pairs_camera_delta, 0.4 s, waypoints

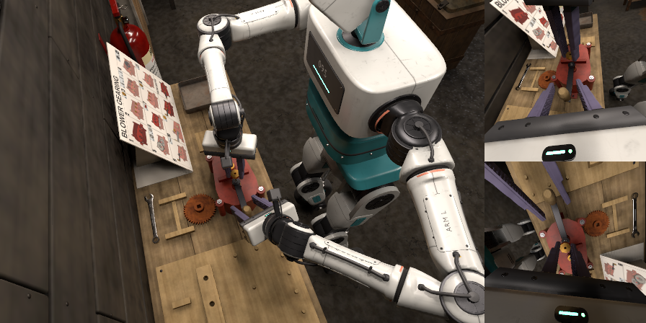R -20 33 987, 7 52 85, -99 -10 14, 25. L 8 119 943, -40 -16 90, 86 -42 30, 55. Base. Camera 1824, -7 -53 -85

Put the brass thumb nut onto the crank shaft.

R: position x=+1 y=+10 z=+11 rotation rx=-0.4 ry=-0.1 rz=+0.0 grip=-25 | L: position x=+1 y=+9 z=-1 rotation rx=+10.1 ry=-3.3 rz=-5.0 | base forward=-1 left=+0 turn_left=+0.0
